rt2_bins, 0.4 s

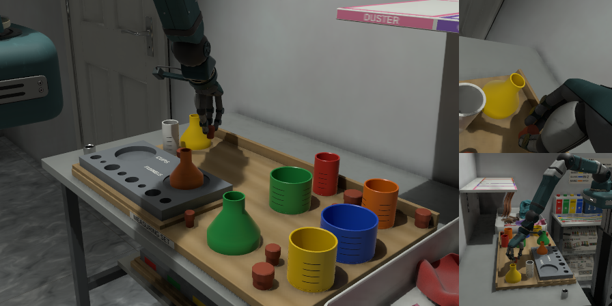R 645 315 95, 0 0 -100, 89 45 0, 14, tips 16 31 124, 22 59 125, 4 62 125. Base. Camera -62 -587 477, 61 71 -37, 76 -65 1

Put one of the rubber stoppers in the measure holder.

0 85 124 131 127 128 136 255 128 128 128 128 128 128 128 128 128 128 128 128
